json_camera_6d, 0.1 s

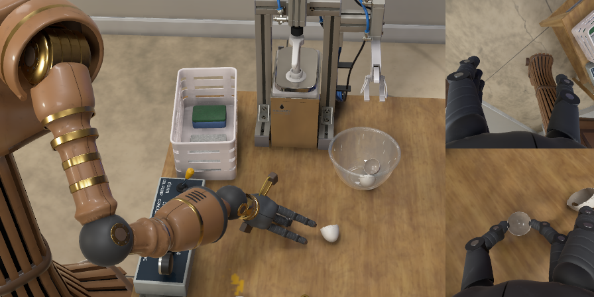R 133 164 1817, 50 19 84, 75 39 -54, 34, tips 0 -28 145, 23 97 134, 0 24 147, -23 94 136. L -398 -565 2016, 5 72 69, 61 52 -59, 126, tips 0 76 145, 23 -74 147, 0 -74 147, -23 -74 147. Camera 2197, -5 -72 -69
{"right": {"position": [0.133, 0.164, 1.817], "rotation": [0.429, -0.902, -0.048, 0.750, 0.385, -0.537], "gripper": 0.034, "thumb": [0.000, -0.028, 0.145], "index": [0.023, 0.097, 0.134], "middle": [0.000, 0.024, 0.147], "ring": [-0.023, 0.094, 0.136]}, "left": {"position": [-0.398, -0.565, 2.016], "rotation": [0.788, -0.457, 0.413, 0.614, 0.525, -0.590], "gripper": 0.126, "thumb": [0.000, 0.076, 0.145], "index": [0.023, -0.074, 0.147], "middle": [0.000, -0.074, 0.147], "ring": [-0.023, -0.074, 0.147]}}

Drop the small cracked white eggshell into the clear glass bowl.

{"right": {"position": [0.146, 0.140, 1.802], "rotation": [0.418, -0.907, -0.049, 0.751, 0.376, -0.542], "gripper": 0.019, "thumb": [0.000, -0.026, 0.145], "index": [0.023, 0.096, 0.134], "middle": [0.000, 0.020, 0.146], "ring": [-0.023, 0.098, 0.132]}, "left": {"position": [-0.397, -0.565, 2.016], "rotation": [0.788, -0.457, 0.413, 0.614, 0.525, -0.590], "gripper": 0.126, "thumb": [0.000, 0.076, 0.145], "index": [0.023, -0.074, 0.147], "middle": [0.000, -0.074, 0.147], "ring": [-0.023, -0.074, 0.147]}}
